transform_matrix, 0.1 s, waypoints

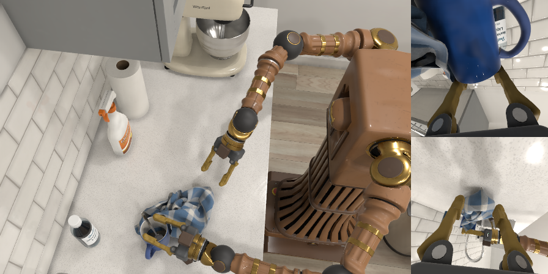R 523 232 70, 34 50 -80, -83 56 0, 59. L 670 440 107, 96 -27 -1, 27 96 1, 44. Camera 487 723 1118, 7 -51 -86, -99 -14 0
right matrix: -0.449 -0.826 0.340 0.523 -0.659 0.563 0.498 0.232 -0.603 0.000 -0.798 0.070; gripper: 0.059
left matrix: -0.009 0.267 0.964 0.670 0.009 0.964 -0.267 0.440 -1.000 0.007 -0.011 0.107; gripper: 0.044

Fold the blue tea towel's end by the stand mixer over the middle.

right matrix: -0.452 -0.825 0.340 0.532 -0.658 0.565 0.497 0.243 -0.602 0.001 -0.798 0.050; gripper: 0.064
left matrix: -0.038 0.261 0.964 0.671 0.010 0.965 -0.261 0.440 -0.999 -0.001 -0.039 0.099; gripper: 0.046
